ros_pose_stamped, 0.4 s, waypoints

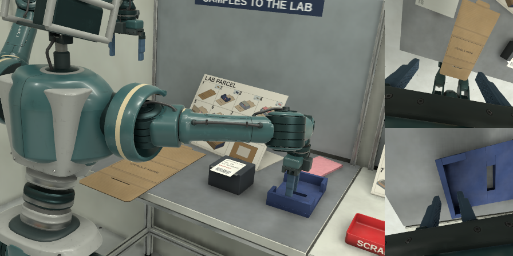R 440 -498 72, -1 0 -100, 100 -5 -1, 32. L 478 139 392, 0 0 -100, 0 -100 0, 110. Base. Camera -711 -726 665, 84 42 -34, 46 -88 6
right_pose: {position: {x: 0.4402, y: -0.4984, z: 0.0720}, orientation: {x: -0.723, y: -0.691, z: 0.003, w: 0.003}}
right_gripper: {position: 0.0320}
left_pose: {position: {x: 0.4775, y: 0.1387, z: 0.3919}, orientation: {x: -1.000, y: 0.000, z: 0.000, w: 0.000}}
left_gripper: {position: 0.1100}
base: {forward: 0.0000, left: 0.0000, turn_left: 0.000}

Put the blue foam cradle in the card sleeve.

right_pose: {position: {x: 0.4381, y: -0.4996, z: 0.0302}, orientation: {x: -0.723, y: -0.691, z: 0.003, w: -0.001}}
left_pose: {position: {x: 0.4774, y: 0.1387, z: 0.3922}, orientation: {x: -1.000, y: 0.000, z: 0.000, w: 0.000}}
base: {forward: -0.0002, left: -0.0001, turn_left: 0.000}
